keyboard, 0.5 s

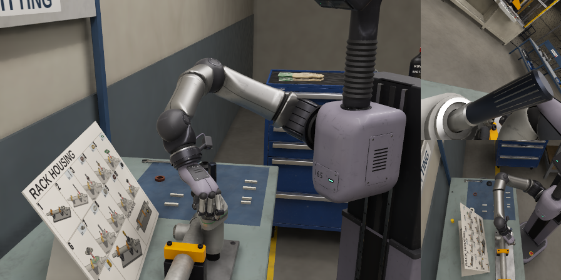R -10 436 808, 0 100 0, 59 0 -81, 11, tips 14 22 90, 15 54 91, 6 37 55, -8 35 49. Base. Camera 572, 0 31 95, 100 1 0

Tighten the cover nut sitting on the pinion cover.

> d1 q11 z4 index 0 -2 1 middle 0 -1 5 ring 0 -1 4
